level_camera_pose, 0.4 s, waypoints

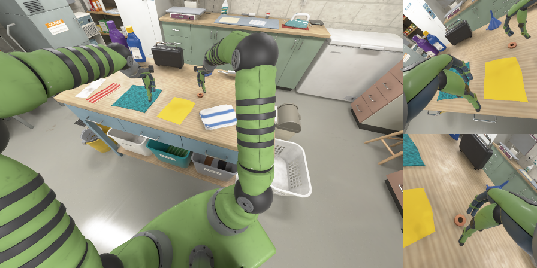R 9 524 770, 1 100 -4, -33 4 94, 65, tips 15 1 145, 23 81 144, 6 81 144. L -256 425 571, 0 100 0, 4 0 -100, 65, tips 15 -1 145, 23 -81 144, 6 -82 144. Camera 608, 0 80 60, 100 0 0
R502631443501600496467504594065t500500500i500500500m500500500 L436606393500600500504500400065t500500500i500500500m500500500

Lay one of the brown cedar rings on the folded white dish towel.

R500632444501600497467503594065t500499500 L432605392500600500503500400066t500501500
